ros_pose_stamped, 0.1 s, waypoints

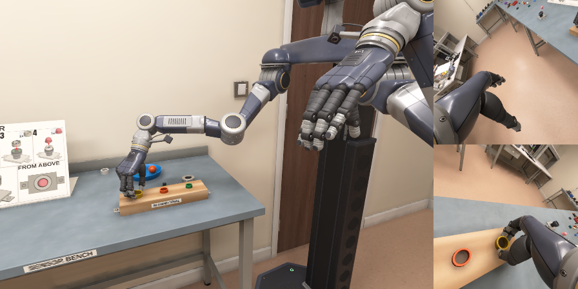R 666 -176 55, 0 0 -100, 74 67 0, 27, tips 15 25 124, 24 68 125, 5 65 125, -10 43 56, -22 42 51. L 395 337 333, 0 0 -100, -100 0 0, 96, tips 15 12 123, 21 -106 124, 4 -106 125, -13 -107 122, -28 -104 102. Base. Camera 737 610 439, -41 -86 -29, -90 43 -2
right_pose: {position: {x: 0.6658, y: -0.1758, z: 0.0553}, orientation: {x: 0.405, y: 0.915, z: 0.001, w: 0.000}}
right_gripper: {position: 0.0265}
right_thumb: {thumb_x: 0.0151, thumb_y: 0.0250, thumb_z: 0.1240}
right_index: {index_x: 0.0237, index_y: 0.0679, index_z: 0.1252}
right_middle: {middle_x: 0.0052, middle_y: 0.0652, middle_z: 0.1248}
right_ring: {ring_x: -0.0104, ring_y: 0.0426, ring_z: 0.0559}
right_little: {little_x: -0.0218, little_y: 0.0418, little_z: 0.0506}
left_pose: {position: {x: 0.3953, y: 0.3374, z: 0.3335}, orientation: {x: 0.707, y: -0.707, z: 0.000, w: 0.002}}
left_gripper: {position: 0.0960}
left_thumb: {thumb_x: 0.0151, thumb_y: 0.0120, thumb_z: 0.1231}
left_index: {index_x: 0.0211, index_y: -0.1057, index_z: 0.1242}
left_middle: {middle_x: 0.0040, middle_y: -0.1062, middle_z: 0.1253}
left_ring: {ring_x: -0.0125, ring_y: -0.1069, ring_z: 0.1215}
left_little: {little_x: -0.0281, little_y: -0.1044, little_z: 0.1022}
base: {forward: 0.0000, left: 0.0000, turn_left: 0.000}

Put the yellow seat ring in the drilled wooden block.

right_pose: {position: {x: 0.6668, y: -0.1754, z: 0.0542}, orientation: {x: 0.408, y: 0.913, z: 0.003, w: 0.001}}
right_gripper: {position: 0.0117}
right_thumb: {thumb_x: 0.0168, thumb_y: 0.0406, thumb_z: 0.1200}
right_index: {index_x: 0.0226, index_y: 0.0602, index_z: 0.1233}
right_middle: {middle_x: 0.0059, middle_y: 0.0600, middle_z: 0.1228}
right_ring: {ring_x: -0.0107, ring_y: 0.0430, ring_z: 0.0558}
right_little: {little_x: -0.0212, little_y: 0.0413, little_z: 0.0512}
left_pose: {position: {x: 0.3953, y: 0.3374, z: 0.3335}, orientation: {x: 0.707, y: -0.707, z: 0.000, w: 0.001}}
base: {forward: -0.0006, left: 0.0003, turn_left: 0.000}
